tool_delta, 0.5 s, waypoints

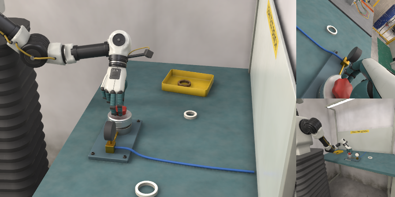R -97 730 1275, 1 100 0, -17 1 -98, 41, tips 14 19 124, 24 75 125, 5 75 125, -10 43 56, -22 42 51. Base. Camera 1679, 0 48 88, 100 0 0

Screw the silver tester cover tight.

R500500500499499545485t506534489i498483496m500483495r500500500l500500500 B500500500
